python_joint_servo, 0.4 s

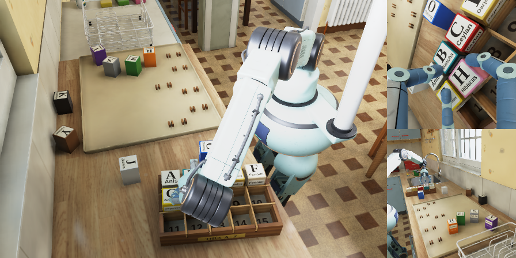R joints -45 57 58 -26 100 -30, 436 304 109, -11 -68 -73, 13 72 -69, 51, tips 0 -23 141, 37 10 145, -37 10 145. Torso joints 322. Base. Camera 577 780 764, -21 -70 -68, -96 28 0
arm.servo_j([-0.794, 0.993, 1.004, -0.453, 1.746, -0.515])
arm.gripper.move(0.051)
arm.move_thumb(0.000, -0.023, 0.141)
arm.move_index(0.037, 0.010, 0.145)
arm.move_middle(-0.037, 0.010, 0.145)
torso.move(0.322)
base.move(0.000, 0.000, 0.000)

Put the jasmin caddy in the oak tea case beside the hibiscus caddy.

arm.servo_j([-0.740, 0.888, 1.099, -0.425, 1.673, -0.386])
arm.gripper.move(0.067)
arm.move_thumb(0.000, -0.042, 0.146)
arm.move_index(0.037, 0.021, 0.147)
arm.move_middle(-0.037, 0.021, 0.147)
